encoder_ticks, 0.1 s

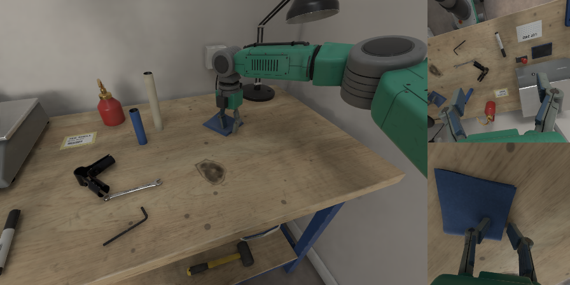R joints 99 23 72 62 -76 -86 -87, 639 -242 917, -7 -4 -100, -83 -55 8, 34. L joints 168 5 4 92 -6 -76 5, 465 294 1218, 0 0 -100, 0 100 0, 116. Torso joints 285. Base. Head -17 39. Camera 126 -26 1299, 74 -23 -63, -29 -96 0
3173,2314,2867,2756,1186,1072,1061,34,3960,2106,2099,3093,1980,1178,2102,116,285,0,0,2048,1853,2492

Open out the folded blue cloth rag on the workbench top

3170,2313,2865,2753,1186,1077,1060,34,3958,2105,2099,3092,1980,1178,2102,116,285,0,0,2048,1854,2492
